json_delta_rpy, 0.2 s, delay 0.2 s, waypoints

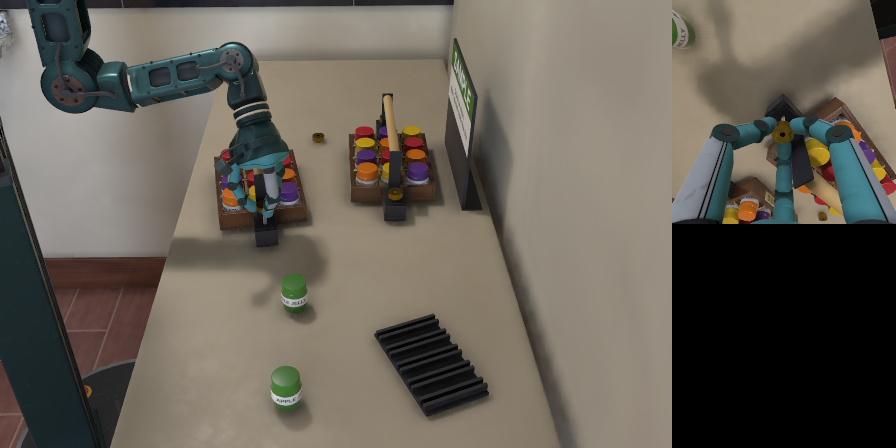R 313 -164 920, 0 -1 -100, -5 100 -1, 18, tips 0 -18 153, 14 8 151, -15 9 152. Base. Camera -4 -1166 1632, 34 74 -59, 91 -42 -1

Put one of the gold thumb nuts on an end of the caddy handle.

{"arm": {"position": {"x": -0.8, "y": 0.6, "z": -15.8}, "rotation": {"roll": 0.5, "pitch": -0.2, "yaw": 0.0}, "grip": 0.15, "thumb": {"thumb_x": 0.0, "thumb_y": 31.5, "thumb_z": -20.3}, "index": {"index_x": -33.0, "index_y": -21.0, "index_z": -26.2}, "middle": {"middle_x": 33.0, "middle_y": -23.0, "middle_z": -28.0}}, "base": {"forward": 0.2, "left": 0.0, "turn_left": 0.0}}
